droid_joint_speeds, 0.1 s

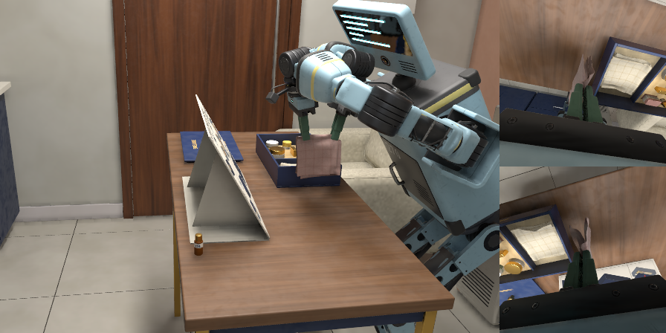R joints 145 -3 -78 97 -78 100 -78, 379 94 183, 21 0 -98, 0 100 0, 3. L joints 146 24 -89 89 -57 105 70, 467 95 184, -21 0 -98, 0 -100 0, 4. Torso joints 327. Base. Camera 874 1389 589, -18 -92 -35, -98 18 4

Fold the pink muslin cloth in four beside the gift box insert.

[0.00, 0.00, 0.00, 0.00, 0.00, 0.00, 0.00, 1.00, 0.00, 0.00, 0.00, 0.00, 0.00, 0.00, 0.00, 0.95, 0.000, 0.000, 0.000, 0.00]
